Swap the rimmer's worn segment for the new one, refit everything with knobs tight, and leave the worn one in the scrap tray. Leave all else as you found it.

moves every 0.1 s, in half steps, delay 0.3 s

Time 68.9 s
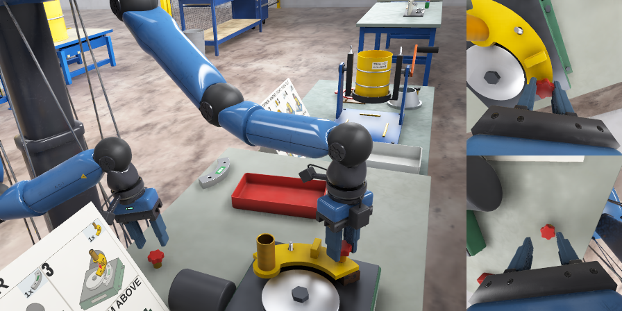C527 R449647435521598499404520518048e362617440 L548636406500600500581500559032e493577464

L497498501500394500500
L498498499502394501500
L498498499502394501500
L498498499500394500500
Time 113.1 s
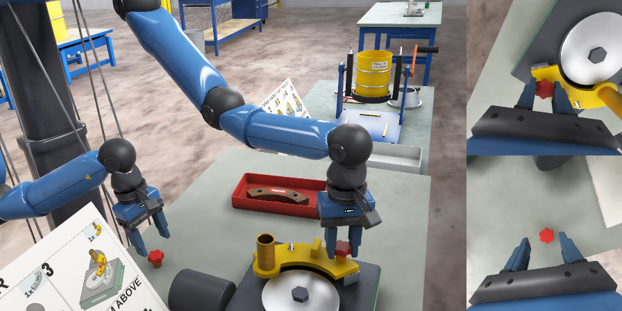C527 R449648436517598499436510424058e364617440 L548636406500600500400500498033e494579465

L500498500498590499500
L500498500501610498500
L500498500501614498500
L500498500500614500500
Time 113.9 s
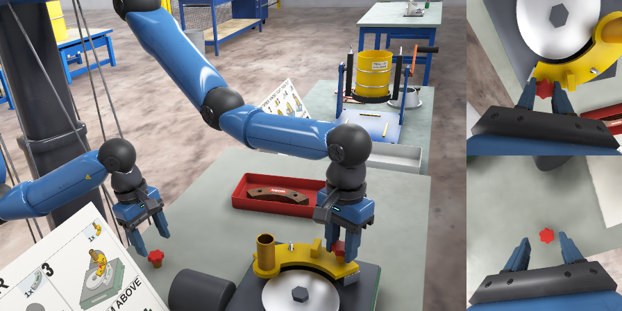C527 R449648436517598499436510424058e364617440 L548636406500600500445500583032e494579465

L500498500500614500500
L500498500500616500500
L500498500500614500500
L500498500500614500500
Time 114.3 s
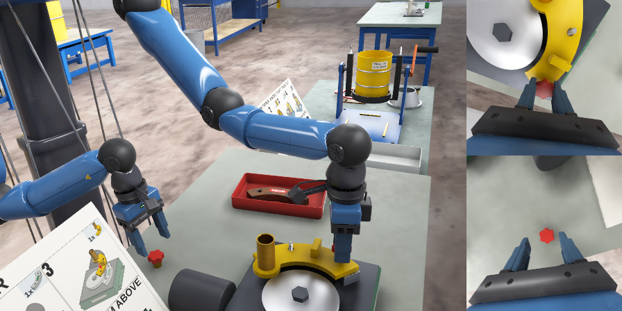C527 R449648436517598499436510424058e364617440 L548636406500600500528500596032e494579465

L500498500500614500500
L500500500500614500500
L500500500500614500500
L500500500500614500500
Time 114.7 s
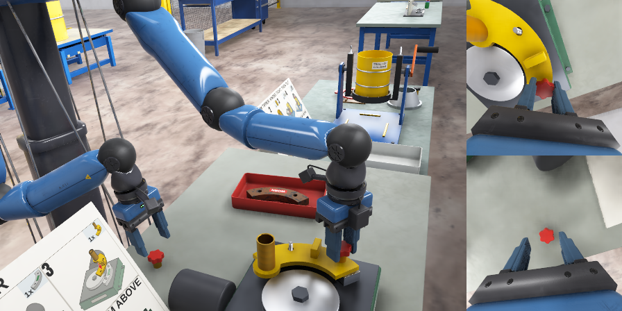C527 R450648436517598499436510424058e364617440 L548636406500600500592500540032e494579465

L500500500500616500500
L500500500500614500500
L500500500501614498500
L500500500501614498500
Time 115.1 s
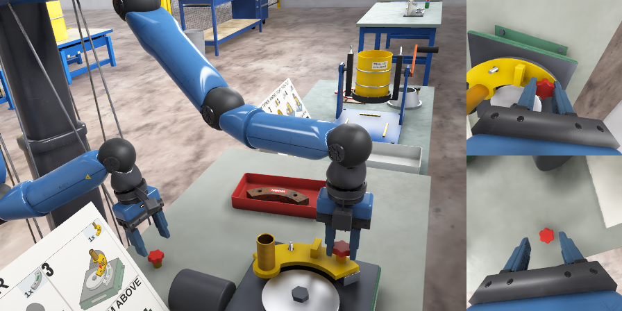C527 R449648436517598499436510424058e364617440 L548636406500600500590500456032e494579465

L500500500500614500500
L500500500500614500500
L500500500500606500515
L500500500500566500512
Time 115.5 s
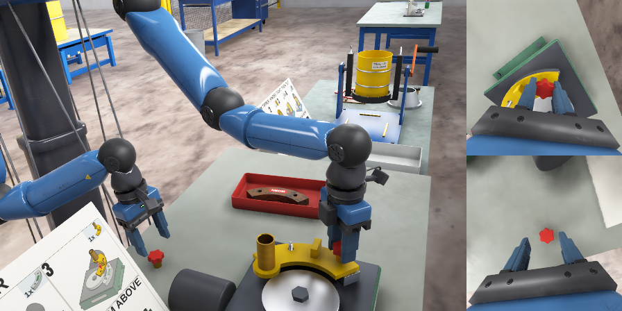C527 R449648436517598499436510424058e364617440 L548636406500600500534500406032e494579465

L500498500500524500500
hold
hold
L499500502
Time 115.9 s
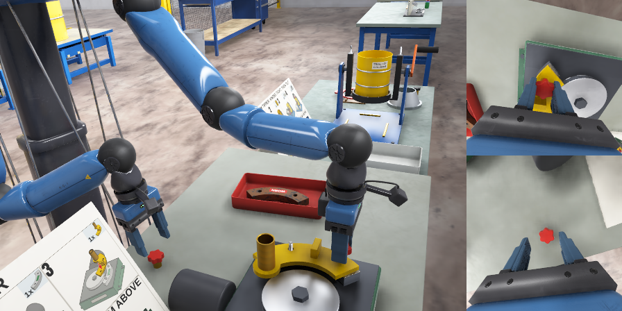C527 R449648436517598499436510424058e364617440 L548636406500600500454500411032e494579465

hold
hold
hold
L498500499500452500500
L498500499500402500500
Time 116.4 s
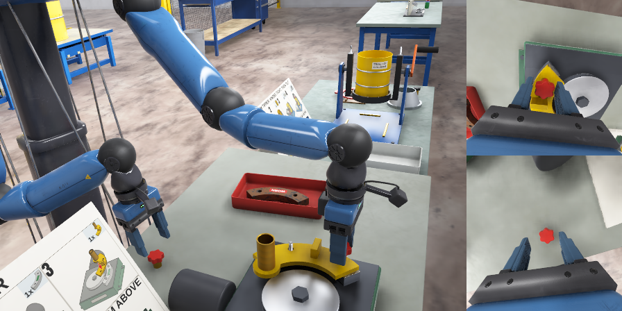C527 R449648436517598499436510424058e364617440 L548636406500600500452500412044e494579465

L500500500500386500500
L500498500500386500500
L500498500500386500500
L500500500500386500500
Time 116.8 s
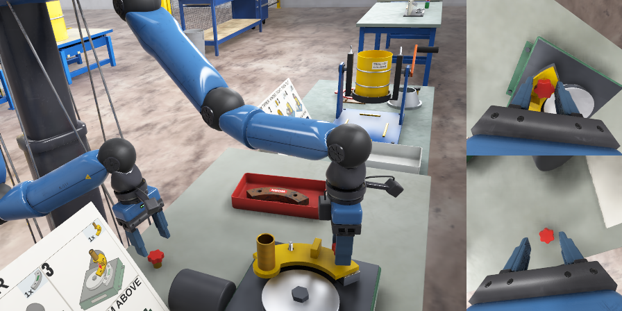C527 R449648436517598499436510424058e364617440 L548636406500600500498500400044e494579465

L500500500500386500500
L500498500500386500500
L500498500500386500500
L500500500500386500500
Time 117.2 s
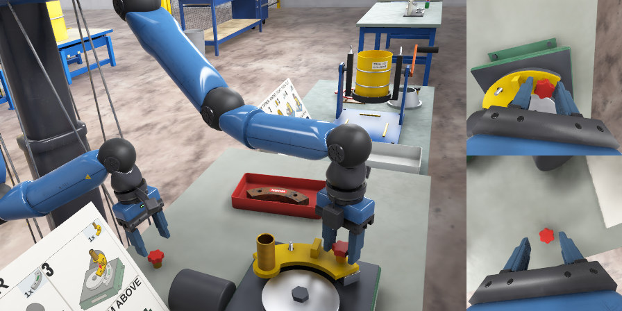C527 R449648436517598499436510424058e364617440 L548636406500600500575500434044e494579465

L499500502500386500500
L499498502500386500500
L500500500500386500500
L500500500500386500500
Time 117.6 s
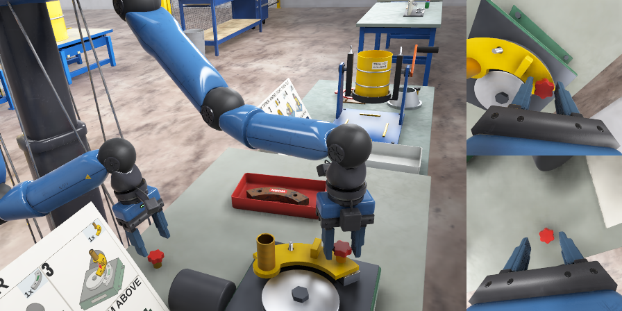C527 R449648436517598499436510424058e364617440 L548636406500600500599500515044e494579465

L498500499498386499500
L500498500498386499500
L500500500499386502500
L500498500499386502500
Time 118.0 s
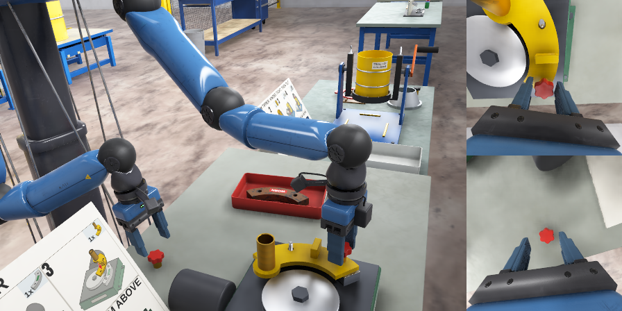C527 R449648436517598499436510424058e364617440 L548636406500600500552499585044e494579465

L499500502500388500500
L499500502500386500500
L498500499500386500500
L500498500500386500500
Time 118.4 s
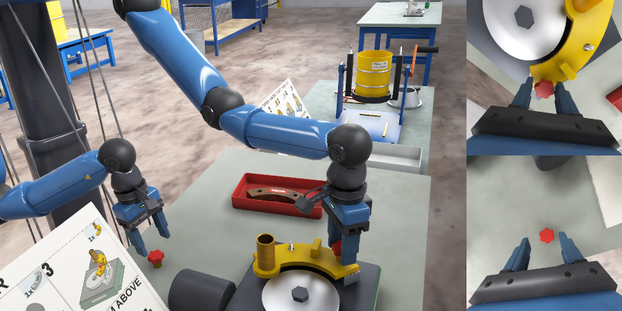C527 R449648436517598499436510424058e364617440 L548636406500600500468500595044e494579465

L500498500500386500500
L500500500500394500478
L500500500500434500500
hold
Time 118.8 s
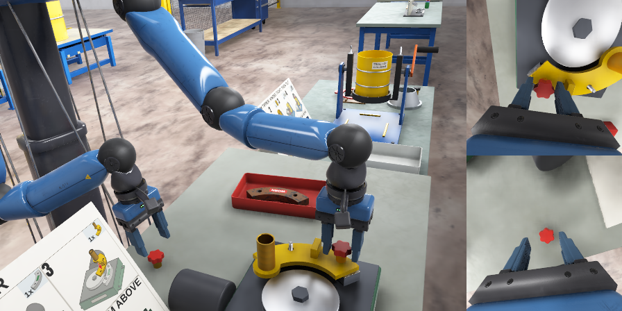C527 R449648436517598499436510424058e364617440 L548636406500600500407500536044e494579465

hold
hold
hold
L500500500500508500500
